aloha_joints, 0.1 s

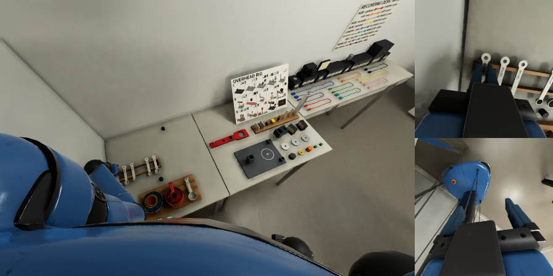R joints -1 -55 144 0 -89 1, 123 -215 174, 0 0 -100, 0 -100 0, 94. L joints 61 5 79 7 -70 -28, 310 579 32, 21 15 -97, 57 -82 0, 14. Torso joints 835. Base. Head 12 58. Camera 97 14 927, 52 11 -85, 21 -98 0
[1.065, 0.080, 1.376, 0.119, -1.223, -0.485, 0.15, -0.010, -0.954, 2.510, 0.000, -1.556, 0.010, 1.00, 0.835, 0.000, 0.000, 0.000, 0.209, 1.011]

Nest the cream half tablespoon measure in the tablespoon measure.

[1.065, 0.081, 1.375, 0.119, -1.223, -0.485, 0.08, -0.013, -0.954, 2.510, 0.000, -1.556, 0.013, 1.00, 0.835, 0.000, 0.000, 0.000, 0.209, 1.010]
